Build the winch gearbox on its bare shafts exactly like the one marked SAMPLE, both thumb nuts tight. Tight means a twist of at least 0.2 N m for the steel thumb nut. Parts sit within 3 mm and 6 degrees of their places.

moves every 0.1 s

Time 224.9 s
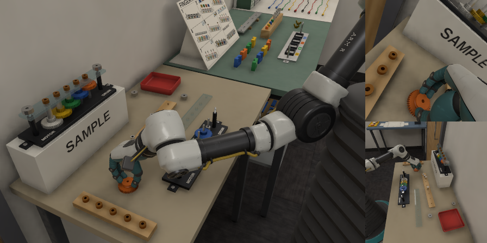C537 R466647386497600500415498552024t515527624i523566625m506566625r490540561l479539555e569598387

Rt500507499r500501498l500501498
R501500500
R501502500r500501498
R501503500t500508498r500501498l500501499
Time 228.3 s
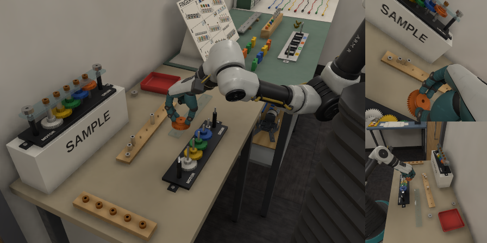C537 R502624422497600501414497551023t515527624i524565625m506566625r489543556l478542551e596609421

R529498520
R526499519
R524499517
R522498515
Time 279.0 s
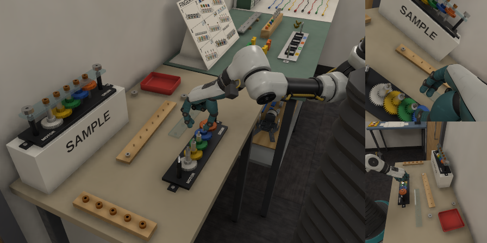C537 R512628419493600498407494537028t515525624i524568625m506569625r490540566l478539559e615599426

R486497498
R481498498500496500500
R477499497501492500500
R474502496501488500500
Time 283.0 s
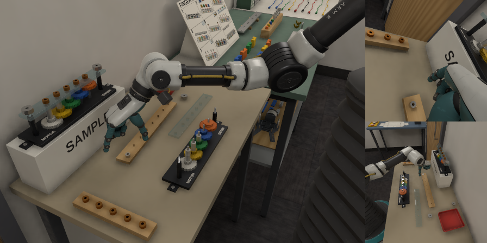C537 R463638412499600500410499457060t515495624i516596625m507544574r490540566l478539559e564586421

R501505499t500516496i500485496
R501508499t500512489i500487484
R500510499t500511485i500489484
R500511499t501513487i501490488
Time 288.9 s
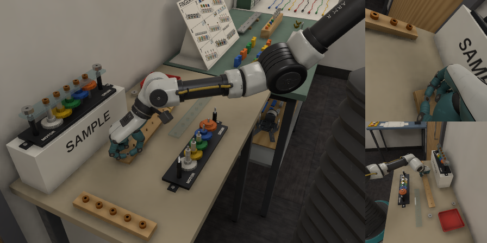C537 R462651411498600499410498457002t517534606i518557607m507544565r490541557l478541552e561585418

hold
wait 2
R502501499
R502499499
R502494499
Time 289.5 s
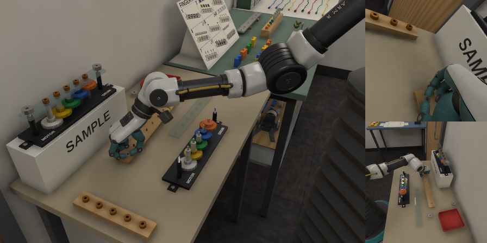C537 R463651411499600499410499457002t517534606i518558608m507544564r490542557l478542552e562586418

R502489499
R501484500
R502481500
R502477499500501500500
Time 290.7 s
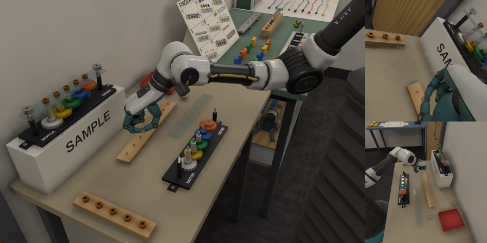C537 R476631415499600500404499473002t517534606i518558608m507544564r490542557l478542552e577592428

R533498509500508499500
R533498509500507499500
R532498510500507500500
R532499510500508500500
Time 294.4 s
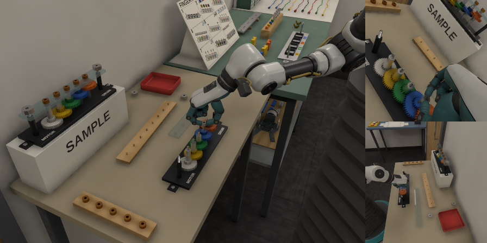C537 R517635427500600500400500502002t518534606i518558608m507544564r490542557l478542552e618588451

R499502499
R499502499
R499502499
R500503499
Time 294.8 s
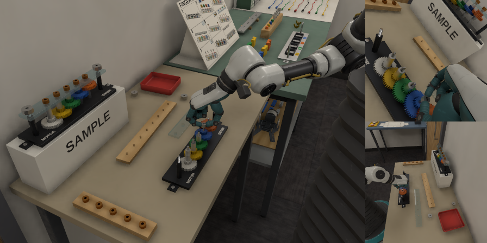C537 R516637427500600500400500502002t518534606i518557608m507544564r490542557l478542552e618589450

R500503499
R500503499
R499502499
R499502499
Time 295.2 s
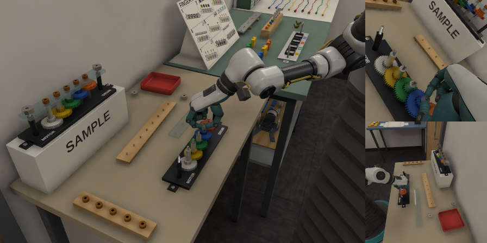C537 R516638427500600500400500502002t518534606i518557607m507544564r490542557l478542552e618589449

R499503499
hold
hold
hold
Rt500501500i501498499
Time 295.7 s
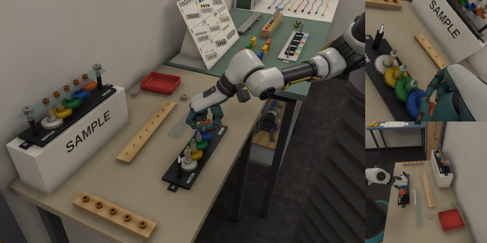C537 R516639427500600500400500502002t518534606i518557607m507544564r490542557l478542552e618590449

Rt500501500i500499500
Rt500498500i500502500
Rt500495501i499504500
Rt499492499i498510499m500500502r500500502l500500501
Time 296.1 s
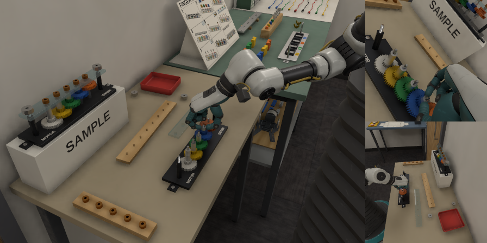C537 R516639427500600500400500502005t518531607i518559608m507544564r490542557l478542552e618590449

Rt499492500i499509500m500499506r500500503l501498503
Rt499497499i499506500m500499507r500500504l500499503
Rm500500506r500500504l501498505
Rt500502500m500500504r500497504
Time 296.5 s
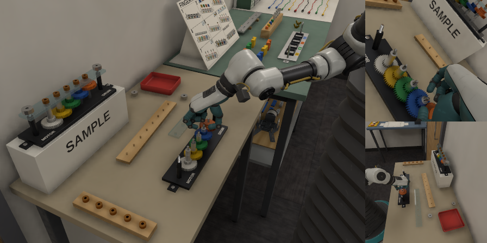C537 R516639427500600500400500502015t517525606i517568607m507543571r490542561l478540555e618590449

Rm500500503r500498504l501499504
Rr500499503l500500502
hold
Rl500500501
hold
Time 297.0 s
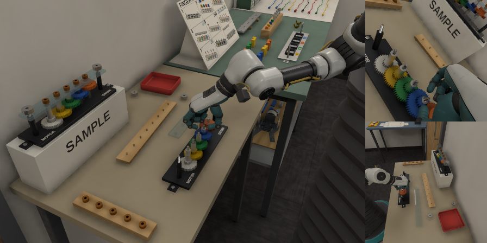C537 R516639427500600500400500502014t518527606i517568607m507543574r490540566l479539559e618590449

R500496498
R501492498
R501486498
R500482499
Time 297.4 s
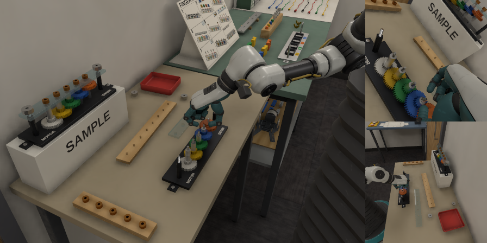C537 R517636427500600500400500502014t518527606i517568607m507543574r490540566l479539560e618589450

R496480503500503500500
R491481508500507500500
R485487515501511500500
R481495521501514500500
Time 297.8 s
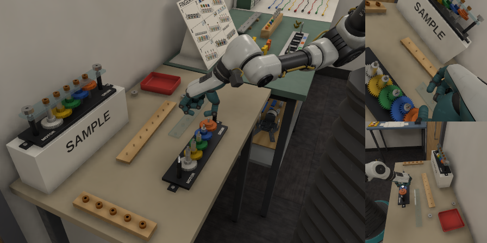C537 R513630432500600500401500514014t518527606i517568607m507543574r490540566l479539560e614586455

R478500527500516500500
R479501531500517500500
R485505533501518500500
R493510534501517500500
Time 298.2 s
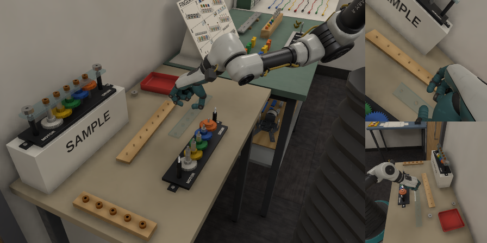C537 R505632445500600500407500538014t518527606i517568607m507543574r490540566l479539560e607584458

R501514533500512500500
R507516531500507500500
R509516530
R509515529
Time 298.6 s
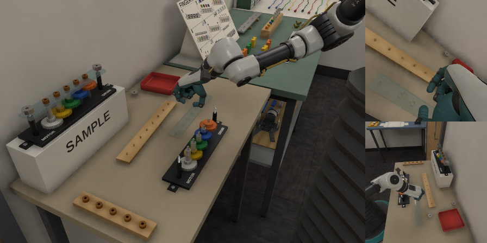C537 R508639459500600500411500546014t518527606i517568607m507543574r490540566l479539560e608578464

R508515525
R506516519
R504517511
R502516506
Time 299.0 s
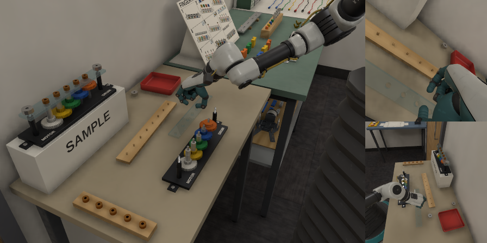C537 R510646466500600500411500546014t518527606i517568607m507543574r490540566l479539560e609575467

R501513501
R500508500
hold
R499499499
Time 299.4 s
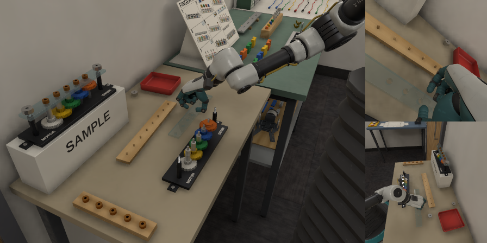C537 R510649467500600500411500546014t518527606i517568607m507543574r490540566l479539560e610578464

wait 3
R500500499t498490502i499510500
R500501499
R500501499t498491501i499508500
R500501499t500497499
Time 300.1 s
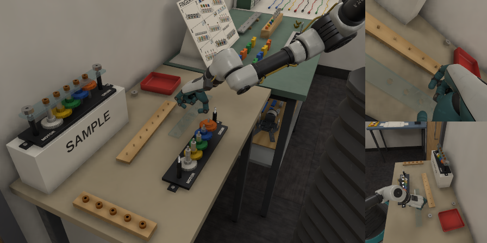C537 R510650467500600500411500546026t516518608i516576608m507543574r490540566l479539560e610579464

hold
hold
hold
R500500499
R500501498
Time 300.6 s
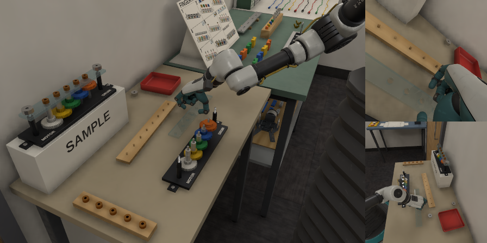C537 R510651467500600500411500546028t516517607i516577608m507543574r490540566l479539560e610579463

R500502497
R500503498
R500503498
R500503499
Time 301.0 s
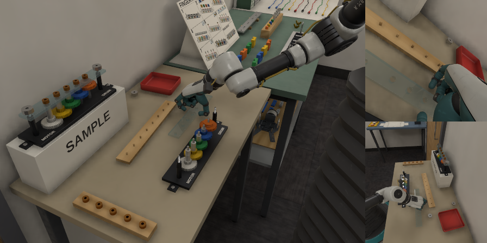C537 R510652466500600500411500546028t516517607i516577608m507543574r490540566l479539560e610581462

R500502499
R500502499
R500502499
R500502499
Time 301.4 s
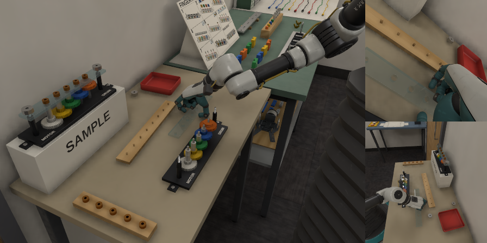C537 R510654466500600500411500546028t516517607i516577608m507543574r490540566l479539560e610582461

R500501499
R499500498
R500500498
R500501499
hold
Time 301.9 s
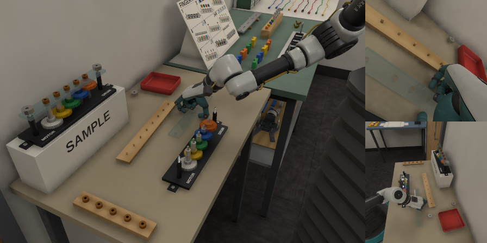C537 R510654466500600500411500546028t516517607i516577607m507543574r490540566l479539560e609582460

R500499499
Rt500499500
hold
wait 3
Rt501505499i501495500
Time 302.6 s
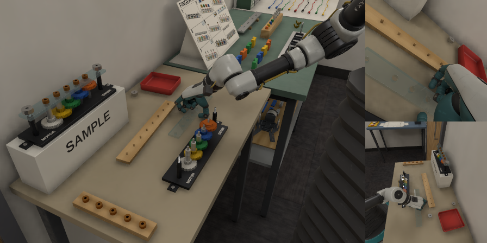C537 R510654466500600500411500546029t516516607i516577607m507543574r490540566l479539560e609582460

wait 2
Rt500503500i500495500
R500499499i500495500
R500500499t500498500i499500500
Rt500500499i500499499m500500499r500500499l500500499
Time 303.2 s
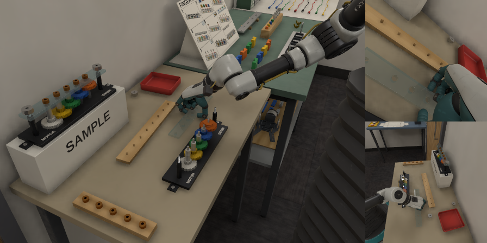C537 R510654466500600500411500546022t517520606i517571607m507543574r490540566l479539560e609582460

Rt500504499i501497499m500500497r500500497l501500497
hold
Rt500505499i501495499m500500497r500500497
Rt500505499i500494499m500500497r500500497l501500497
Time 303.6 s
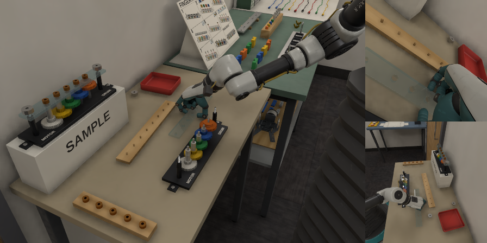C537 R510654466500600500411500546020t517522606i517571607m507543571r490540563l479539557e609582460

Rm500500497
Rm500500497r500500497
Ri501494499m500500497r500501497l500500498
hold
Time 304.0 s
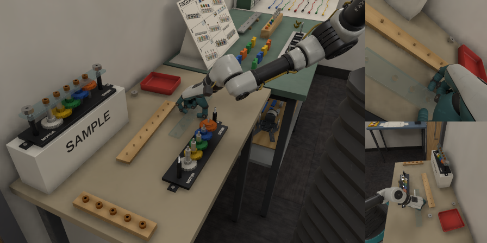C537 R510654466500600500411500546020t516522606i517571607m507544567r490541559l479539554e609582460

Rm500500497r500501497l500501498
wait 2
R500499499m500501498r500501499l500501499
R500498499
R500496500
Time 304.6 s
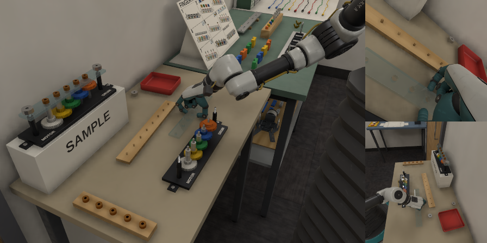C537 R510654466500600500411500546020t517522606i517571608m507544563r490542557l479541552e610582460

R500494500m500501499r500501499l500501499
R499492499
R500491498
hold
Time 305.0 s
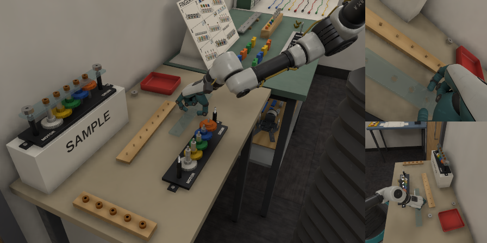C537 R510652466500600500411500546021t517522606i517571608m507545562r490543556l478542551e610581462

hold
R499498499
hold
hold
R500497499t501506498i501492497
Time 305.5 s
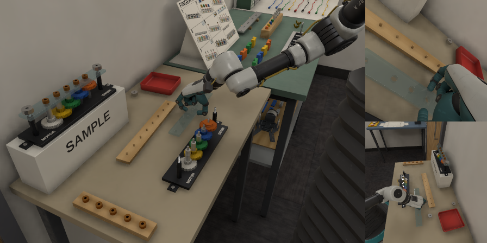C537 R510652466500600500411500546021t517522606i517571608m507545562r490543556l478542551e610581462

R500495498t501507498
R499492497t501508498i501491497
R499489497
R498486496
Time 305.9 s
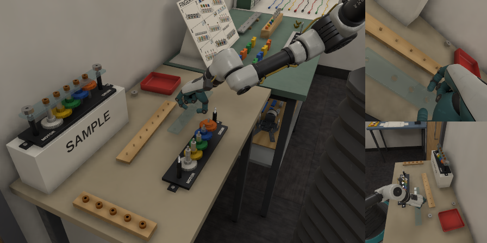C537 R510648465500600500411500546021t517522607i517570608m507545562r490543556l478542551e610579463

R498484494
R497483491
R496483488
R494484483
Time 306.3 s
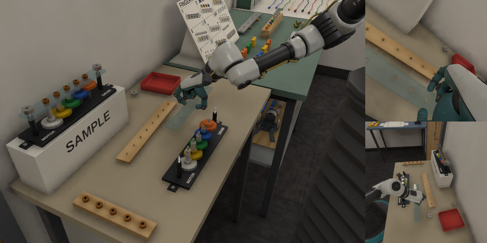C537 R508642462500600500411500546021t517522607i517570608m507545562r490543556l478542551e609577465

R492486479
R492488476
R492489475
R493490474
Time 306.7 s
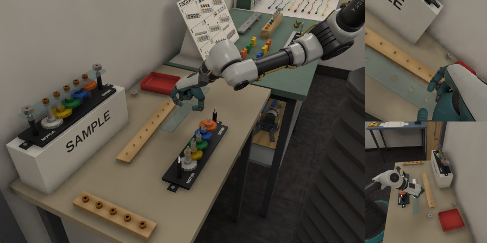C537 R505638452500600500411500546021t517522607i517570608m507545562r490543556l478542551e607583459

R493489473
R493489471
R493488470
R493489471
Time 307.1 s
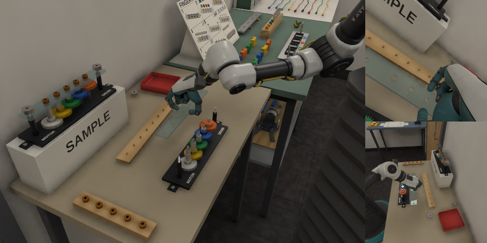C537 R502634441500600500411500546021t517522607i517570608m507545562r490543556l478542551e604591448

R494490472
R498492473
R503493473
R508495475
